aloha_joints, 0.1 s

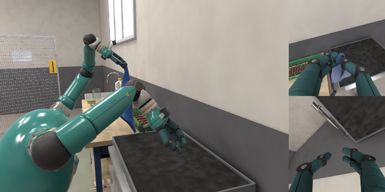R joints 132 109 -81 109 81 -91 -24, 495 -486 1175, 55 -33 -77, 60 79 9, 27, tips 0 -23 145, 12 22 146, -12 22 146. L joints 151 69 -56 95 -86 104 -48, 448 146 1415, 77 -16 -62, -30 -94 -13, 0, tips 0 8 146, 12 -5 147, -12 -2 147. Torso joints 424. Camera 203 -1064 1469, 28 94 -19, 96 -29 -2
[2.635, 1.206, -0.969, 1.656, -1.508, 1.818, -0.837, 0.00, 0.000, 0.008, 0.146, 0.012, -0.005, 0.147, -0.012, -0.002, 0.147, 2.296, 1.895, -1.415, 1.906, 1.414, -1.581, -0.426, 0.22, 0.000, -0.023, 0.145, 0.012, 0.022, 0.146, -0.012, 0.022, 0.146, 0.424]

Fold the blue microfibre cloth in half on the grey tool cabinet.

[2.634, 1.102, -0.960, 1.600, -1.520, 1.766, -0.864, 0.00, 0.000, -0.016, 0.132, 0.012, 0.014, 0.137, -0.012, 0.017, 0.136, 2.296, 1.896, -1.415, 1.906, 1.415, -1.580, -0.427, 0.22, 0.000, -0.023, 0.146, 0.012, 0.022, 0.146, -0.012, 0.022, 0.146, 0.424]
